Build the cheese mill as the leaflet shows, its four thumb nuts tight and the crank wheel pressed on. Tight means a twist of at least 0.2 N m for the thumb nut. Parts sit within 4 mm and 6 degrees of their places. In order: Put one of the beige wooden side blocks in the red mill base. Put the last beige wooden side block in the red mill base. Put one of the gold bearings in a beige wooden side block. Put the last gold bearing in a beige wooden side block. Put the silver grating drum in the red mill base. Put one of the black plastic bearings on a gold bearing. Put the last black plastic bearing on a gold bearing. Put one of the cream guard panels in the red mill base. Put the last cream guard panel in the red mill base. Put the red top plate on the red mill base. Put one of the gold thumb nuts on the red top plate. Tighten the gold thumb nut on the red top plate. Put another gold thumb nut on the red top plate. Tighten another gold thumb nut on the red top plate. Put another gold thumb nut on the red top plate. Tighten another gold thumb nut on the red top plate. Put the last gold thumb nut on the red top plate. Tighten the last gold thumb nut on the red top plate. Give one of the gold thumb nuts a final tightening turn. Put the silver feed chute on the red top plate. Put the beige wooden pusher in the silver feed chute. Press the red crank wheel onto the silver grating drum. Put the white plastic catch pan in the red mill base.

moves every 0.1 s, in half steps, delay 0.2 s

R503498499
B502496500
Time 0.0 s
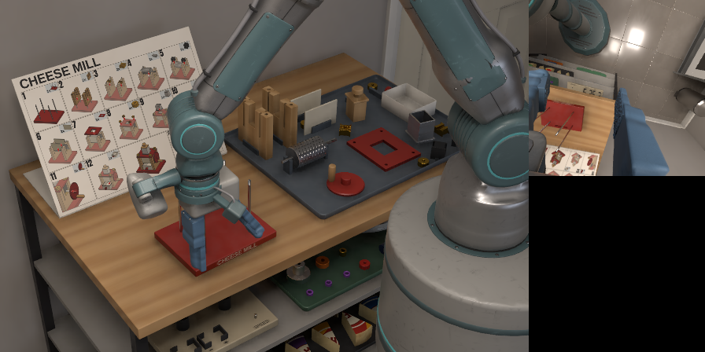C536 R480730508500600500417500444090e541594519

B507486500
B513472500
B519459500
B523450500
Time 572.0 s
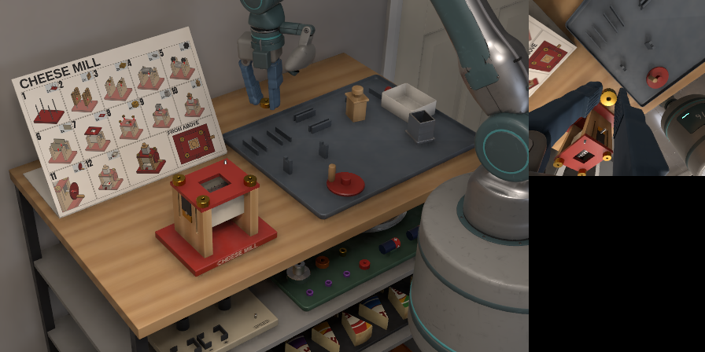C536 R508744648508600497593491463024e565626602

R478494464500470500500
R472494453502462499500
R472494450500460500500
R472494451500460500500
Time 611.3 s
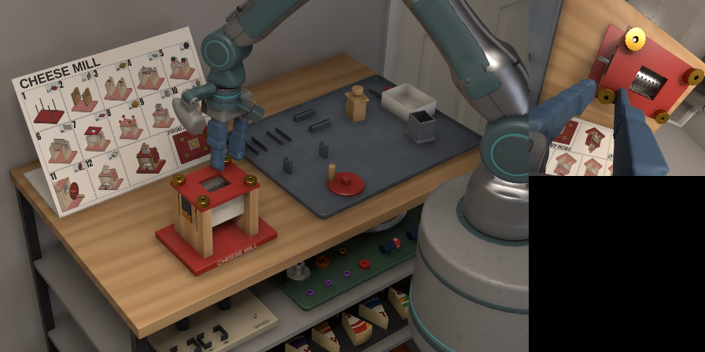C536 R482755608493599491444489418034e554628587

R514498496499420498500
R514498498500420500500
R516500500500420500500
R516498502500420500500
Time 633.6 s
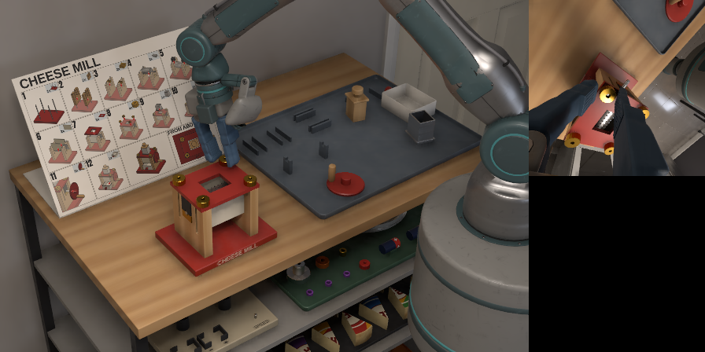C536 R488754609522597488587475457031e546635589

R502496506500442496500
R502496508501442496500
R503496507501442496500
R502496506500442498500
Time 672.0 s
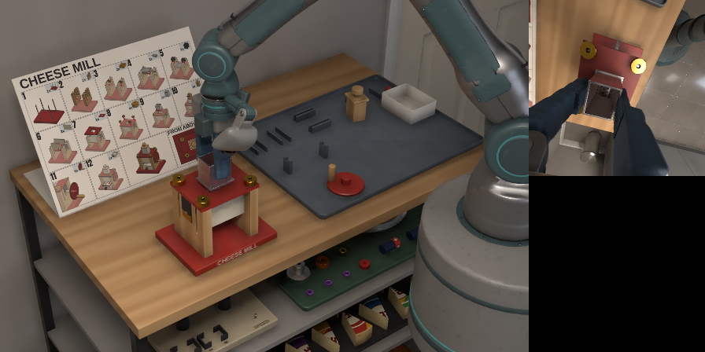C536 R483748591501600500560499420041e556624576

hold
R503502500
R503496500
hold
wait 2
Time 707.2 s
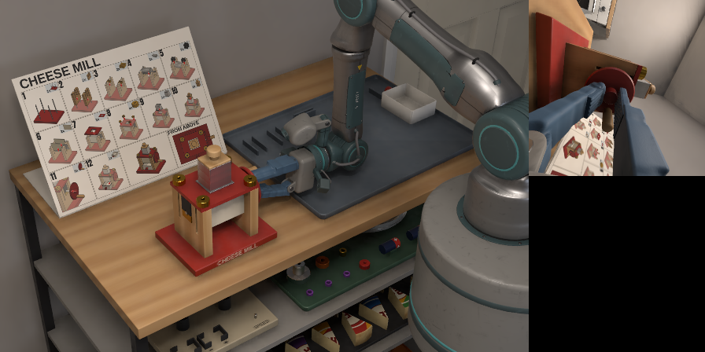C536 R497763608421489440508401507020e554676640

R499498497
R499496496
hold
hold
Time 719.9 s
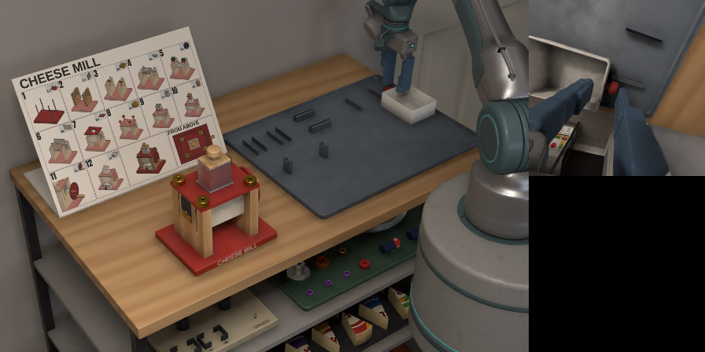C536 R583782735500600500440500580038e598666656

hold
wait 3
R500494497
hold
hold
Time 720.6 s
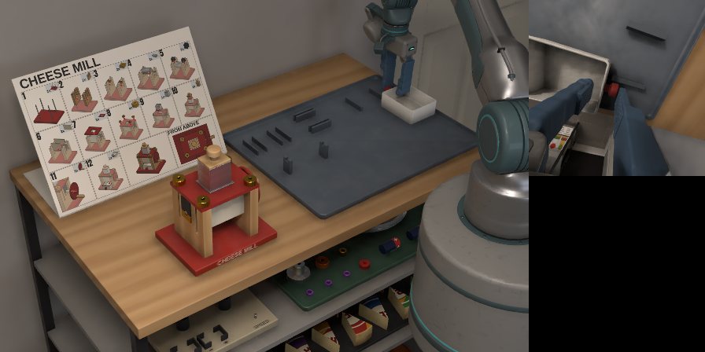C536 R583783735500600500440500580038e598666656

hold
R500498497
R501502498
R502506497
R501508496
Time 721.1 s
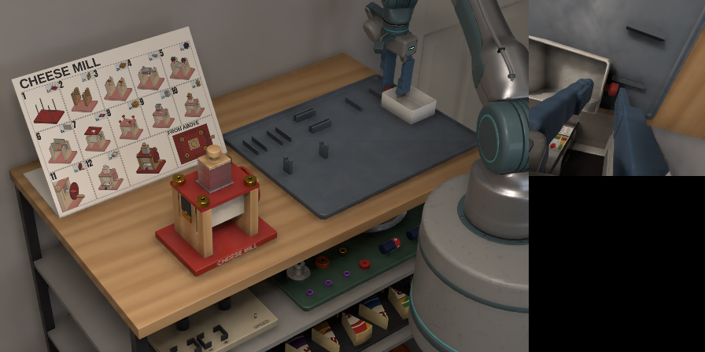C536 R583783735500600500440500580038e598666656

R498508496
R501508496
R502510494
R503508492
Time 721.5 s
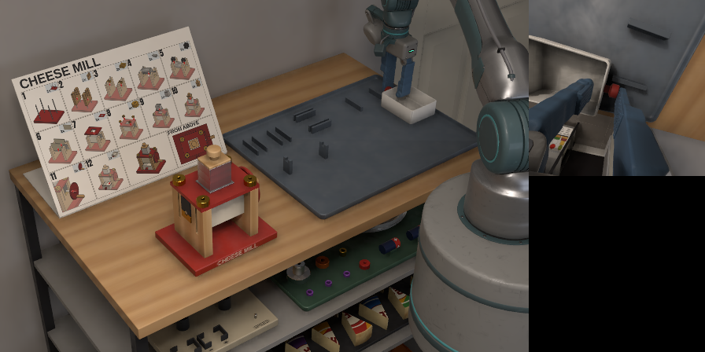C536 R583785735500600500440500580038e598667656

hold
hold
hold
R500498497500500500491
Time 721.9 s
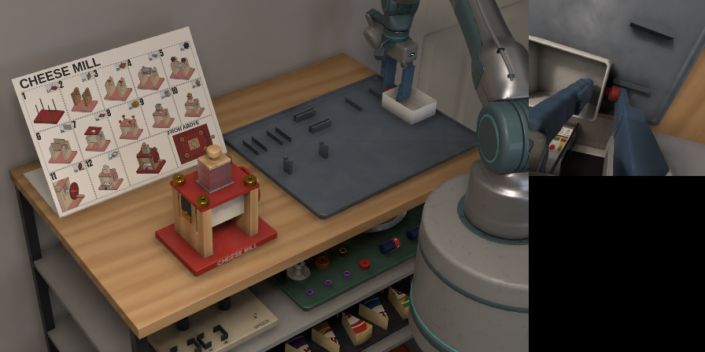C536 R584787734500600500440500580038e598668657

hold
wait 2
R500496497500500500471
hold
hold
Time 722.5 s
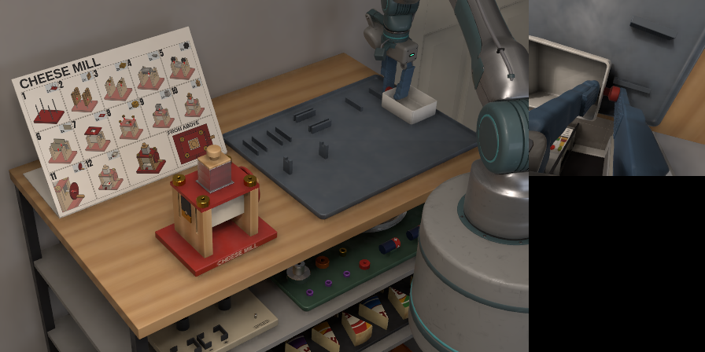C536 R584787734500600500440500580024e598668657

hold
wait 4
R500476497
R499454494
R492436481500494500500
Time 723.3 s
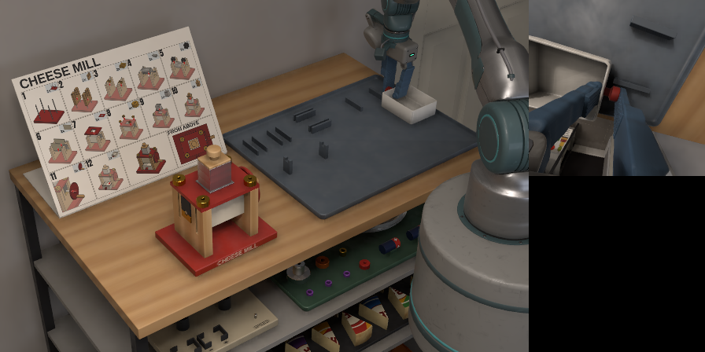C536 R584787734500600500440500580024e598667656

R483432462500484500500
R474438442498476499500
R473450432498472499500
R482470451499482499500
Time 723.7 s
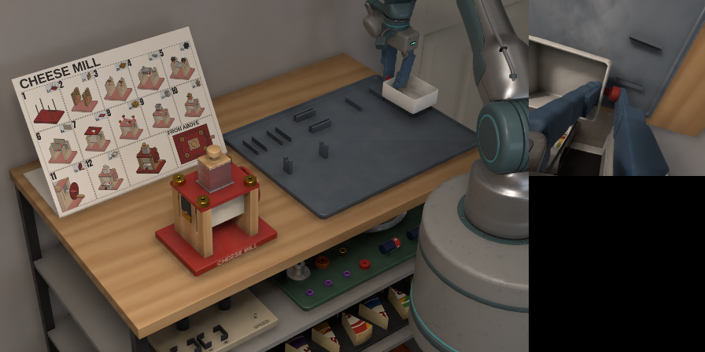C536 R582774730499600501435499576024e597655650

R493486479
hold
hold
R486480464500486500500
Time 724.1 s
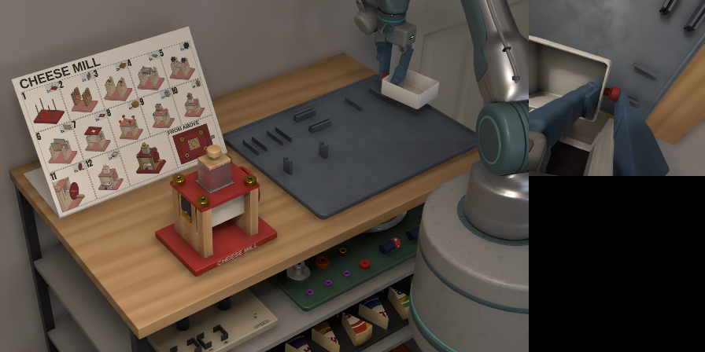C536 R579770722500600500427500568024e596650646

R473464430500472500500
R465464408502466499500
R467478404499466498500
R468488406497466499500
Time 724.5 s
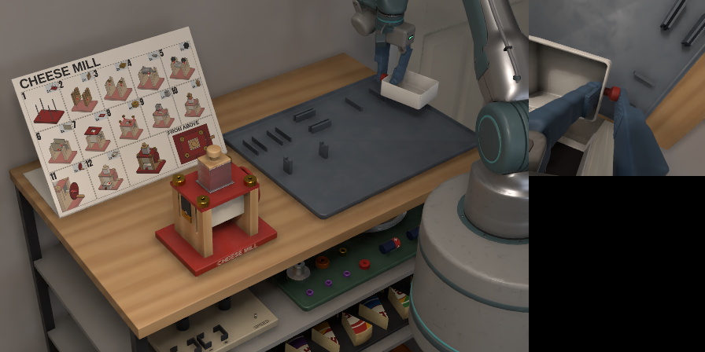C536 R575766713500600500419500559024e594640639

R466488406498466501500
R466484405498466501500
R466480406497468499500
R467482408497468499500
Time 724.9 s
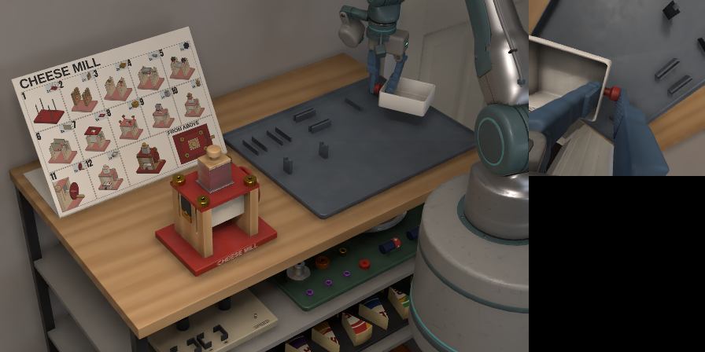C536 R568763694500600501407500537024e591631628

R469484407498466501500
R468486407498466500500
R468486406498466500500
R468486407498466500500
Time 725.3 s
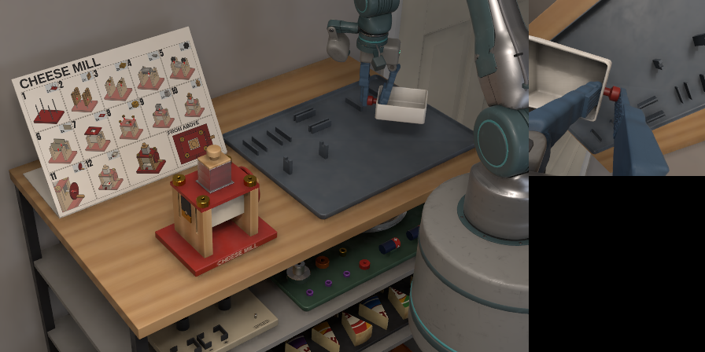C536 R561760675500600500401500513024e588623616

R468488407498468500500
R470492407500468500500
R472494405498466500500
R473496403498466500500
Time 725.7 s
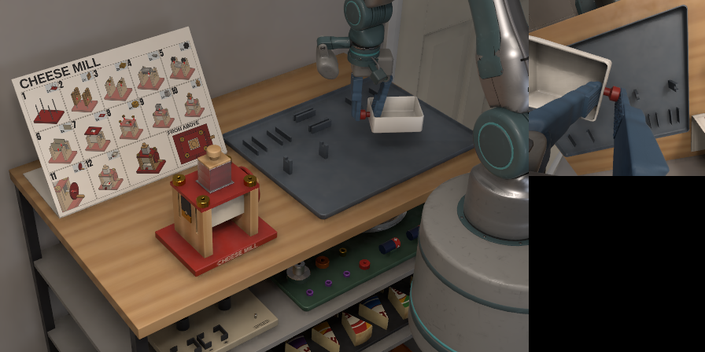C536 R554758656500600500401500489024e586618605

R475498405498466500500
R475500404498468499500
R474500402497468501500
R473500402499466502500
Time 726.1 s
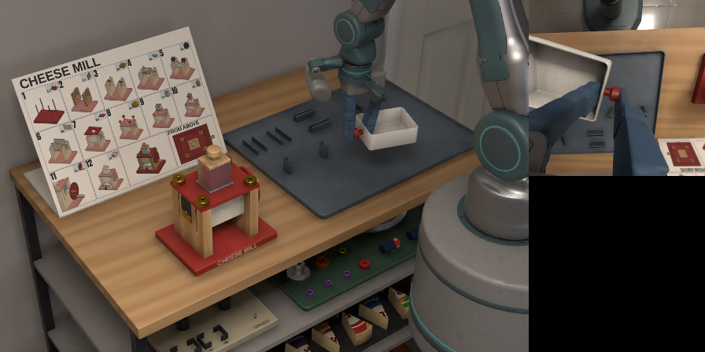C536 R549758636501600500406501465024e584614595

R473498403499466502500
R473494405497466501500
R475492405497468501500
R475496405497468500500
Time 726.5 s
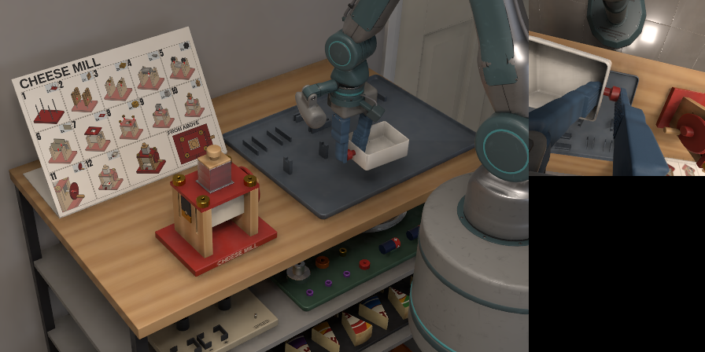C536 R543758616500600501417501444024e583612585

R476502407498466499500
R474506413497464500500
R476510421499464501500
R474514428498464501500
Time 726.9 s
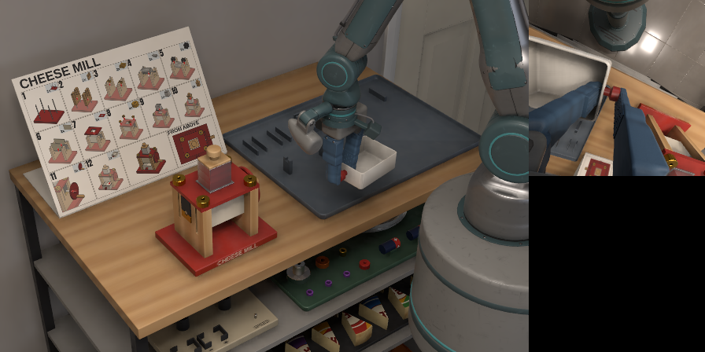C536 R537758597501600501434501425024e580611577

R473514428498464501500
R472514428498466501500
R472512426498466501500
R471512427497464499500
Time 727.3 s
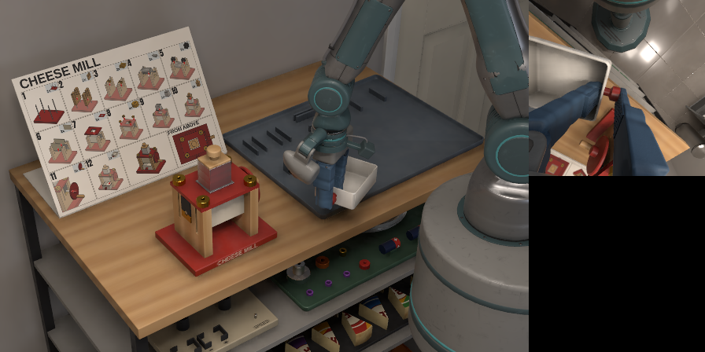C536 R532762581500600501455501411024e574613571

R471514430498464501500
R472514431498464501500
R476514432498464500500
R474514446498464500500
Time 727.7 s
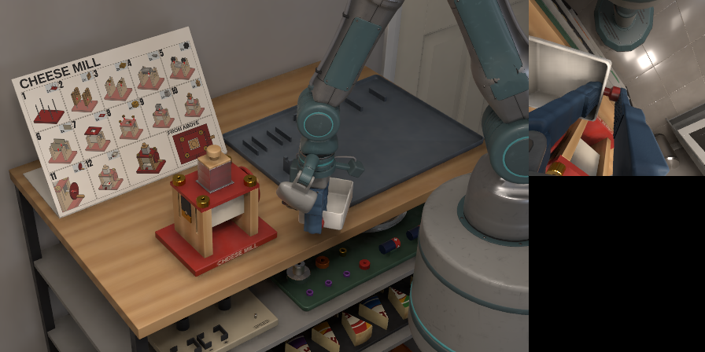C536 R526765567500600501480501402024e568616564

R476518464500464500500
R477520477500464500500
R481522479500464500500
R480520478498464502500
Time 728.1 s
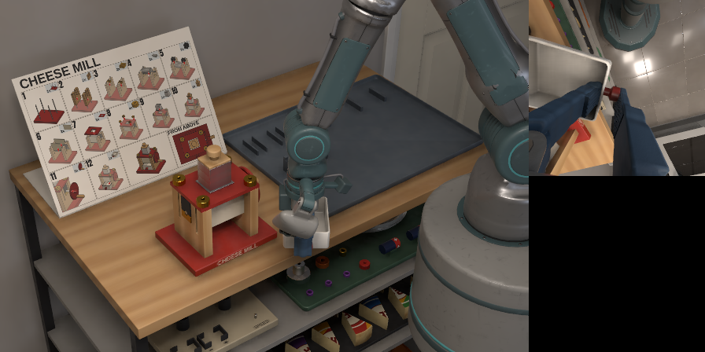C536 R521769557501600500506500400024e561620559

R483520479500464502500
R484522480500466502500
R484522478500466500500
R484524481500464500500
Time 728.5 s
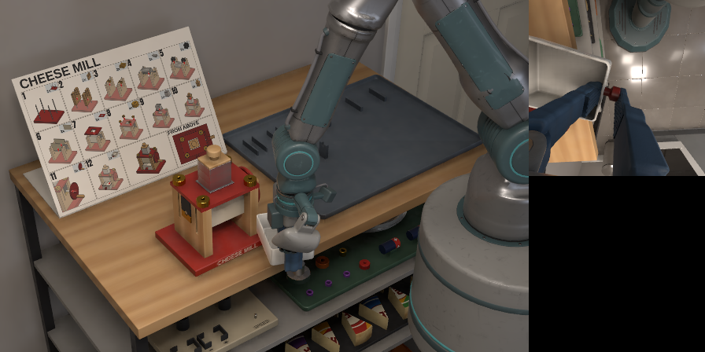C536 R516774552500600500532500405024e555624557

R485524485500464500500
R489522492499472502500
R492518498499480502500
R499510502
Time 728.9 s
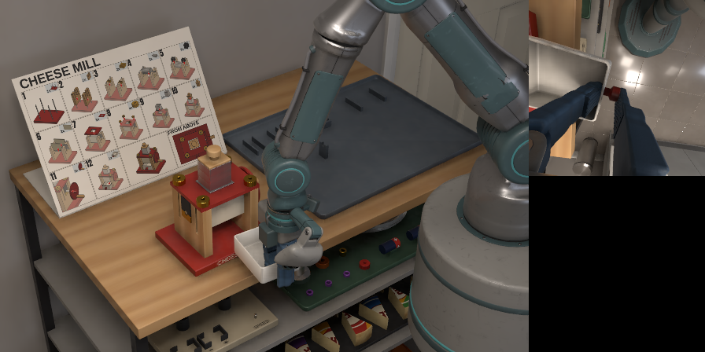C536 R513779549501600500555499416024e550628554

R502502501502496501500
hold
hold
hold
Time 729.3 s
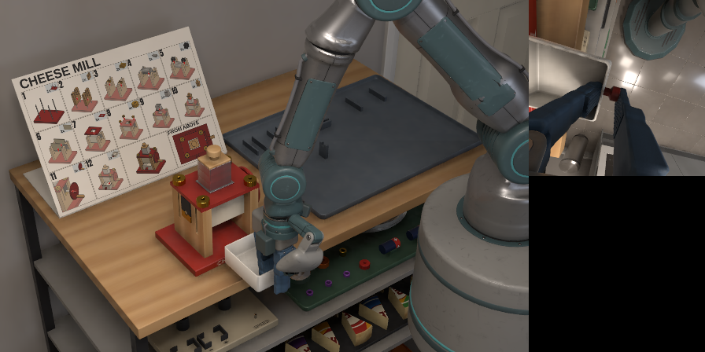C536 R512782549500600500560500420024e548630554

hold
R504498501
hold
hold
hold
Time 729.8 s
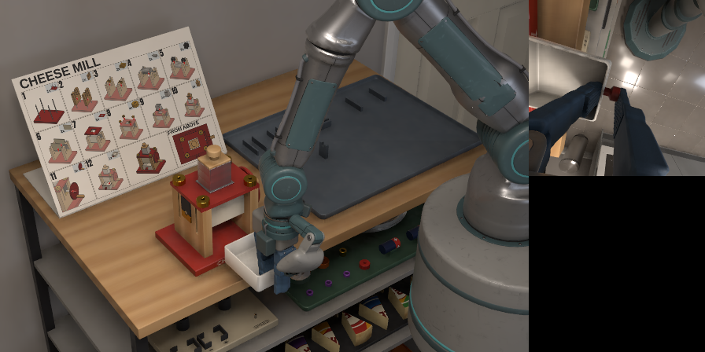C536 R512782549500600500560500420024e548630554

R502498501
R500498507
R497498510
R494498511
R496498509
R496498509
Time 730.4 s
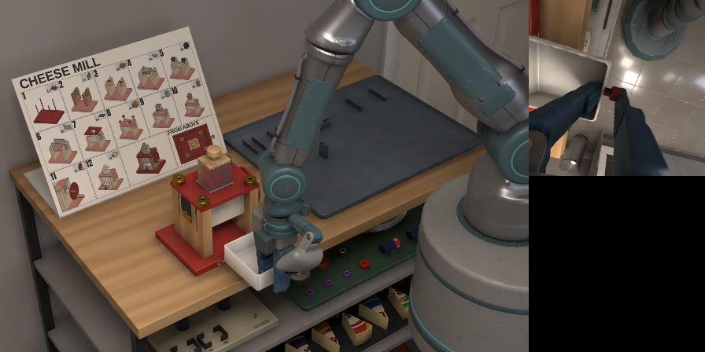C536 R511782550500600500560500420024e548630555

R496498509
R496498509
R496498509
R496498509
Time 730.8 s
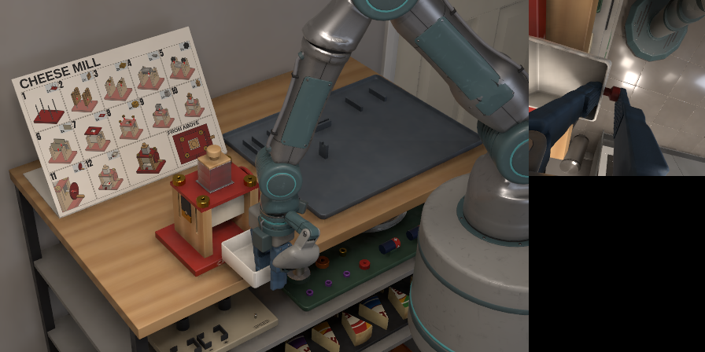C536 R510782552500600500560500420024e547630557

R496498509
R496496509
R496496509
R496496509
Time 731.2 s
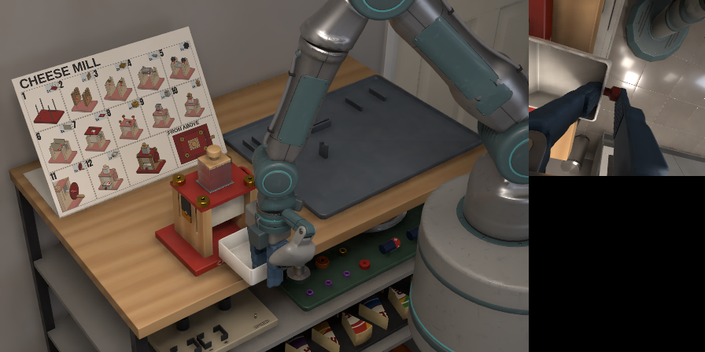C536 R508783554500600500560500420024e546631558

R496498509
R494498511
R494498511
R496498509
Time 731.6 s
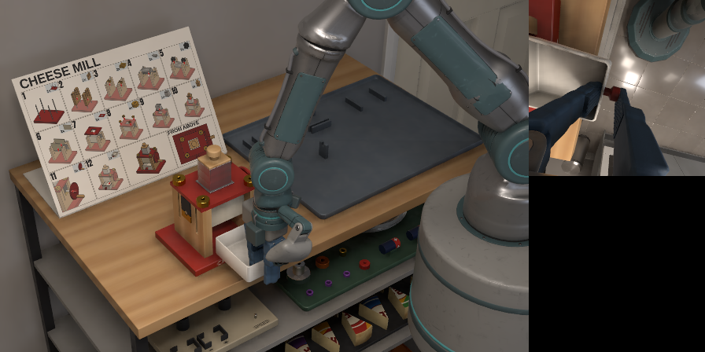C536 R507782556500600500560500420024e546631559

R497498508
R497496508
R496496509
R494496511
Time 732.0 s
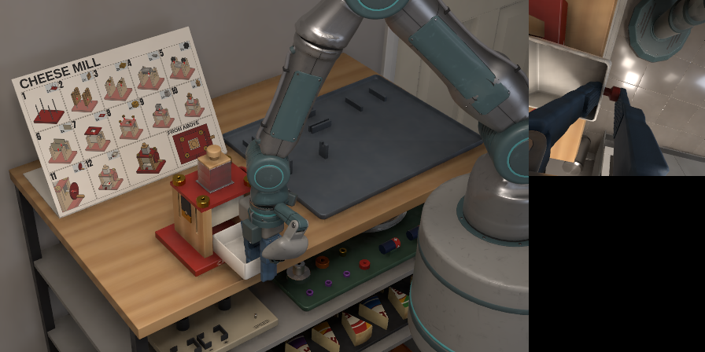C536 R505783558500600500560500420024e545632561

R494498511
R496496509
R497496508
R496496509
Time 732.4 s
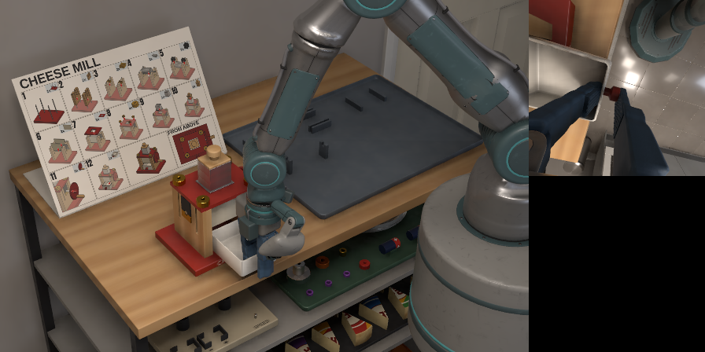C536 R504783561500600500560500420024e545632562

R496498509
R496496509
R496496509
R494496511
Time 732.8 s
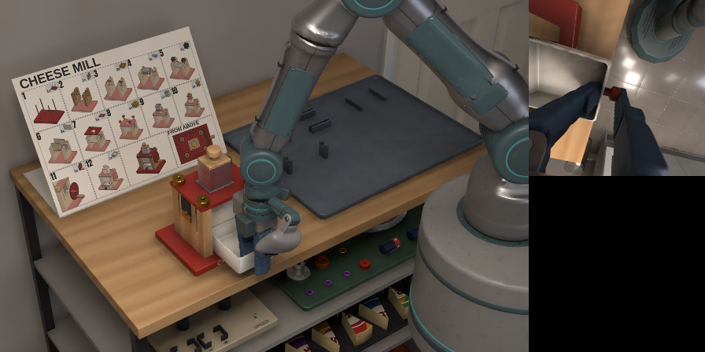C536 R502783562500600500560500420024e544633563

R494496511
R496496509
R496498509
R496498509
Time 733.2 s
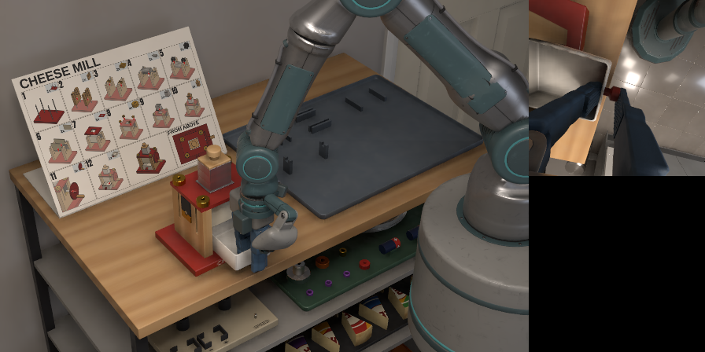C536 R501782565500600500560500420024e544633565

R496498509
R497498508
R497498508
hold
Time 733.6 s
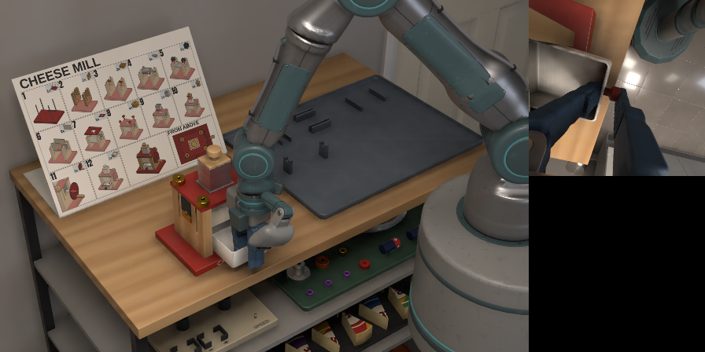C536 R499783567500600500560500420024e543634566

hold
R503498500
hold
hold
hold
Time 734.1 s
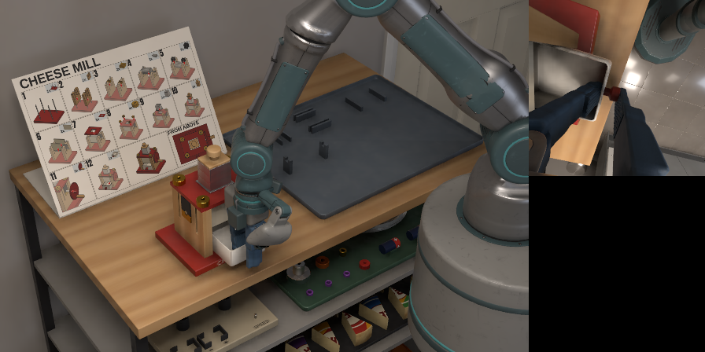C536 R499783567500600500560500420024e543634566

R501498498
hold
R500500497
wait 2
R503498500
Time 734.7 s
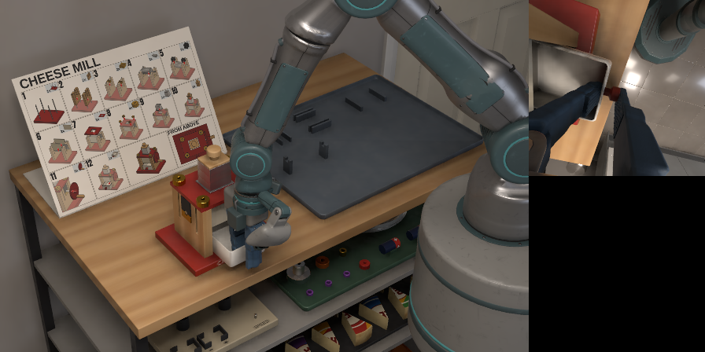C536 R498783567500600500560500420024e542634566

hold
hold
R501500498
hold
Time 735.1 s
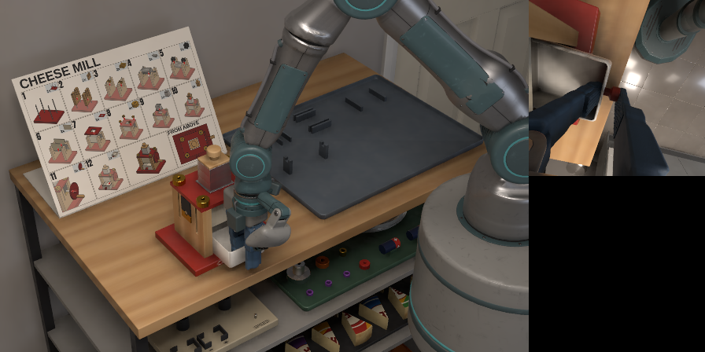C536 R498783567500600500560500420024e542634566

R503496500
hold
hold
hold
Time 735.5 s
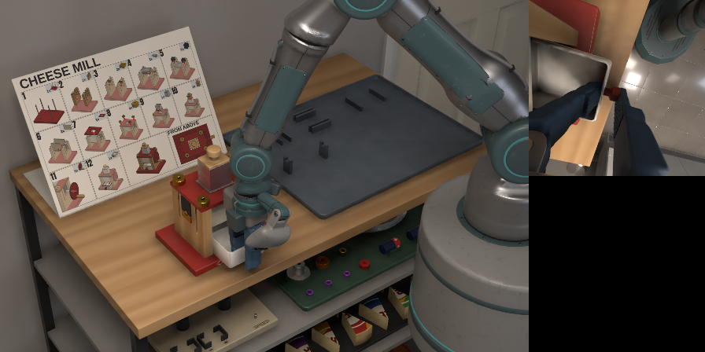C536 R498783567500600500560500420024e542634566

hold
hold
R501498498500500500515
R501498498500500500508
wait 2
R503496500
